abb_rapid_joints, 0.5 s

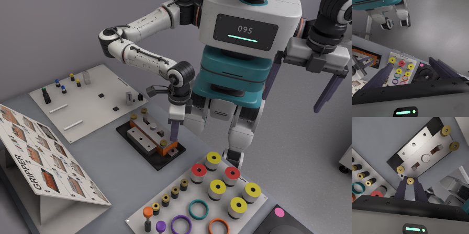R joints 77 37 -79 108 81 -96 -33, 428 -142 929, 0 0 -100, -98 -22 0, 24. L joints 134 37 -107 99 -54 96 -121, 407 167 1174, 0 0 -100, 0 100 0, 128. Torso joints 387. Base. Camera 1012 -13 1613, -69 -15 -71, -29 95 8
T_ROB_R: MoveAbsJ [77.4,37.3,-79.0,107.9,81.4,-96.2,-33.4], vmax, fine, tool0;
T_ROB_R: g_MoveTo 23.5;
T_ROB_L: MoveAbsJ [134.5,37.0,-106.7,98.9,-54.0,96.3,-121.4], vmax, fine, tool0;
T_ROB_L: g_MoveTo 128.0;
Set_torso [386.6];
Set_base [0.0,0.0,0.0];

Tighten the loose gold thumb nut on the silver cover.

T_ROB_R: MoveAbsJ [75.5,36.8,-76.5,107.5,80.4,-98.1,27.7], vmax, fine, tool0;
T_ROB_R: g_MoveTo 0.0;
T_ROB_L: MoveAbsJ [134.5,37.0,-106.7,98.8,-54.0,96.4,-121.4], vmax, fine, tool0;
Set_base [-0.2,0.0,0.0];
